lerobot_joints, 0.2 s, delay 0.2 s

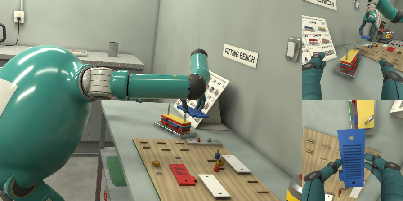R joints 100 71 -50 87 91 -105 53, 568 -297 165, 0 0 -100, 97 -24 0, 52, tips 0 -35 145, 12 35 146, -12 35 146. L joints 92 59 -77 80 9 39 157, 621 19 128, 17 -98 -9, -98 -18 0, 126, tips 0 75 145, 12 -74 147, -12 -74 147. Torso joints 367. Base. Camera -782 -1230 583, 73 64 -24, 67 -73 11
{"right_j1.pos": 100.1, "right_j2.pos": 71.3, "right_j3.pos": -50.5, "right_j4.pos": 87.2, "right_j5.pos": 90.7, "right_j6.pos": -105.3, "right_j7.pos": 53.2, "right_grip.pos": 41, "right_thumb_x.pos": 0.0, "right_thumb_y.pos": -34.6, "right_thumb_z.pos": 145.4, "right_index_x.pos": 11.5, "right_index_y.pos": 34.7, "right_index_z.pos": 146.3, "right_middle_x.pos": -11.5, "right_middle_y.pos": 34.6, "right_middle_z.pos": 146.5, "left_j1.pos": 92.1, "left_j2.pos": 59.2, "left_j3.pos": -77.3, "left_j4.pos": 80.0, "left_j5.pos": 8.9, "left_j6.pos": 38.7, "left_j7.pos": 157.2, "left_grip.pos": 100, "left_thumb_x.pos": 0.0, "left_thumb_y.pos": 75.1, "left_thumb_z.pos": 145.5, "left_index_x.pos": 11.5, "left_index_y.pos": -74.1, "left_index_z.pos": 146.5, "left_middle_x.pos": -11.5, "left_middle_y.pos": -74.1, "left_middle_z.pos": 146.5, "t1.pos": 367.1, "forward.pos": 0.0, "left.pos": 0.0, "turn_left.pos": 0.0}

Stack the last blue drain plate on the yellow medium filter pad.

{"right_j1.pos": 107.0, "right_j2.pos": 61.8, "right_j3.pos": -55.9, "right_j4.pos": 78.7, "right_j5.pos": 89.1, "right_j6.pos": -104.9, "right_j7.pos": 53.7, "right_grip.pos": 29, "right_thumb_x.pos": 0.0, "right_thumb_y.pos": -28.5, "right_thumb_z.pos": 144.5, "right_index_x.pos": 11.5, "right_index_y.pos": 30.6, "right_index_z.pos": 145.8, "right_middle_x.pos": -11.5, "right_middle_y.pos": 29.6, "right_middle_z.pos": 145.8, "left_j1.pos": 92.1, "left_j2.pos": 59.1, "left_j3.pos": -77.3, "left_j4.pos": 79.8, "left_j5.pos": 9.0, "left_j6.pos": 38.8, "left_j7.pos": 157.1, "left_grip.pos": 100, "left_thumb_x.pos": 0.0, "left_thumb_y.pos": 75.1, "left_thumb_z.pos": 145.4, "left_index_x.pos": 11.5, "left_index_y.pos": -74.1, "left_index_z.pos": 146.5, "left_middle_x.pos": -11.5, "left_middle_y.pos": -74.1, "left_middle_z.pos": 146.5, "t1.pos": 368.0, "forward.pos": 0.1, "left.pos": -0.1, "turn_left.pos": 0.0}
